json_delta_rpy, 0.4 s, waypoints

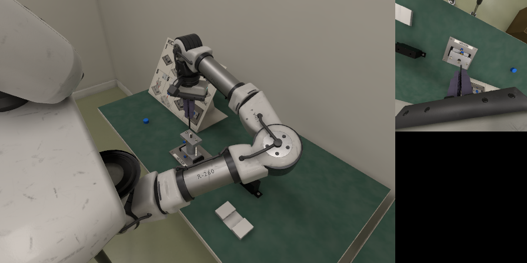R 555 203 202, 0 0 -100, -66 75 0, 5. Base. Camera 231 -327 669, 42 62 -66, 83 -55 1

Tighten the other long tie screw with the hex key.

{"arm": {"position": {"x": 2.1, "y": -18.7, "z": -1.1}, "rotation": {"roll": -0.2, "pitch": 0.4, "yaw": -14.6}, "grip": 0.00}, "base": {"forward": -0.2, "left": 0.2, "turn_left": 0.0}}
